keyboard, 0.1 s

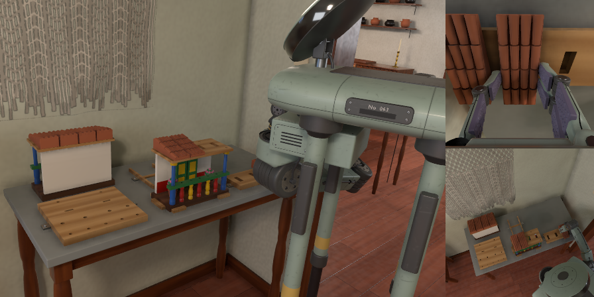R 219 556 1464, -13 98 16, -77 0 -64, 55. Base. Camera 590, 2 33 94, 100 -7 0

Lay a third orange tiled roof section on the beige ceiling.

> a1 r11 x9
